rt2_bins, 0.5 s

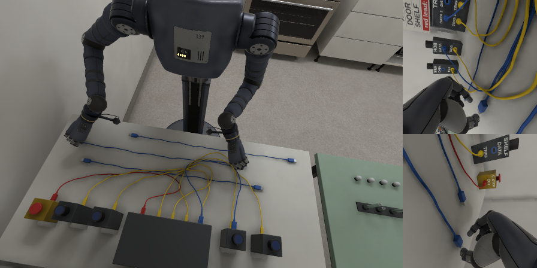R 371 -476 36, 0 -64 -76, 100 0 0, 15, tips 15 26 124, 15 68 126, 6 44 74, -10 40 66, -21 39 59. L 360 282 38, 3 64 -76, -100 5 0, 14, tips 15 -26 124, 15 -68 126, 7 -43 74, -10 -40 66, -21 -39 60. Base. Camera 698 86 850, -49 -1 -87, -14 99 7

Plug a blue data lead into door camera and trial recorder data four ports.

0 128 127 120 128 129 127 217 128 128 128 128 128 128 128 128 128 128 128 128 128 128 128 127 127 120 128 128 131 217 128 127 128 128 131 128 128 128 128 128 128 128 128 128 128 128 128 128
